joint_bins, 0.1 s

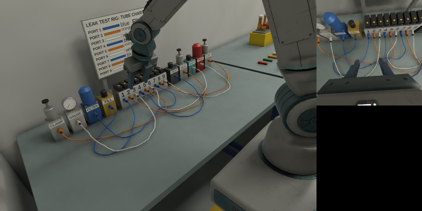R joints -35 14 -19 114 -9 27 26, 562 133 1035, 45 -1 -89, -3 -100 0, 58. Torso joints 509. Base. Camera -41 506 1353, 68 -51 -52, -65 -75 -12

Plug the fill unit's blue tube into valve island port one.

128 128 128 128 128 128 128 135 128 128 128 128
